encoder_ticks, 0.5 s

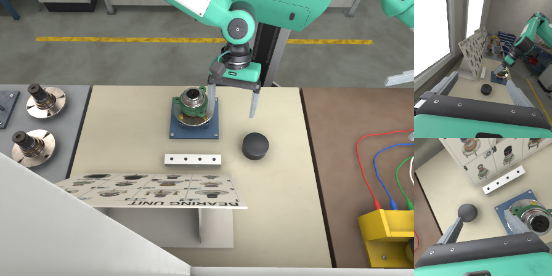R joints 118 21 -112 119 -96 62 100, 513 -2 152, 37 12 -92, 3 -99 -12, 95. L joints 14 66 12 118 -55 62 -36, 502 320 306, 40 -89 -24, -91 -41 3, 110. Torso joints 605. Camera 891 64 717, -43 -15 -89, -34 94 0
3391,2285,768,3403,954,2759,3181,95,2209,2799,2183,3391,1427,2749,1635,110,605

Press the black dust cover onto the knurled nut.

3321,2199,722,3386,667,2635,3065,95,2208,2798,2183,3391,1426,2748,1635,110,606
